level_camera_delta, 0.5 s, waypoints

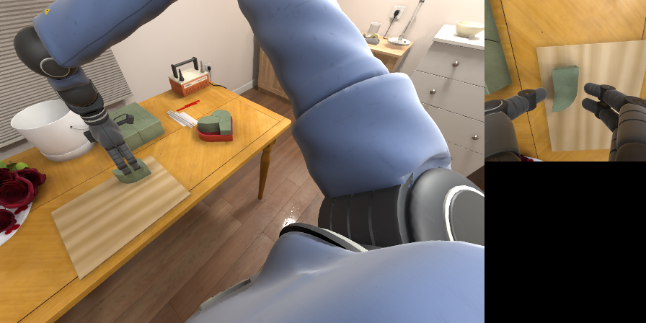R -401 491 432, 0 100 0, 64 0 -77, 62, tips 0 -43 169, 15 42 170, -15 42 171. Camera 1343, 0 75 66, 100 0 0

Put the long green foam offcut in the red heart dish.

R499533499500500501501t500500500i500500500m500500500
